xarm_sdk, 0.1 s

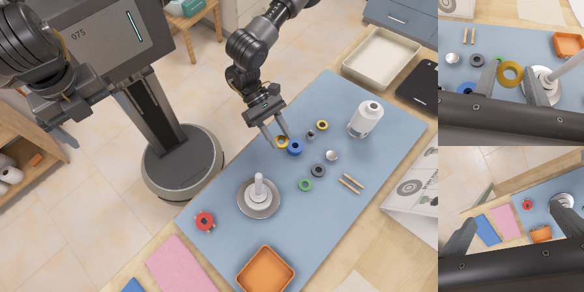R 441 -123 430, 0 0 -100, 0 100 0, 110. L 600 232 185, 84 -2 -54, -3 -100 0, 38. Base. Camera 831 -43 840, -44 17 -88, 57 81 -12
right.set_servo_cartesian([441.3, -123.1, 429.8, 180.0, 0.0, -180.0])
right.set_gripper_position(850)
left.set_servo_cartesian([600.5, 231.9, 185.2, -180.0, -57.0, -1.7])
left.set_gripper_position(297)
base.move(0.0, 0.0, 0.0)

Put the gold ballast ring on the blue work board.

right.set_servo_cartesian([441.1, -123.5, 430.0, 180.0, 0.0, -180.0])
left.set_servo_cartesian([596.2, 237.3, 134.5, -180.0, -57.0, -0.6])
left.set_gripper_position(271)
base.move(0.2, 0.0, 0.0)
